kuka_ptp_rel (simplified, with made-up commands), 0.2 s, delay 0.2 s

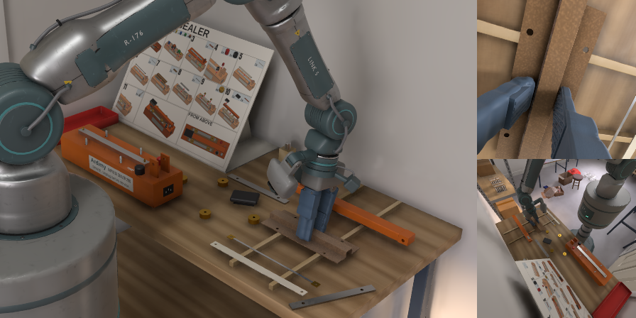R joints 12 56 93 -5 40 -105, 561 -127 26, -17 -2 -99, -98 -12 17, 26. Torso joints 255. Base. Camera -418 -1043 895, 58 67 -47, 77 -64 4

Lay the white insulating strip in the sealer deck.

PTP_REL {A1 0.06, A2 -1.41, A3 0.73, A4 0.05, A5 0.65, A6 -0.14}
GRIP(26.3)
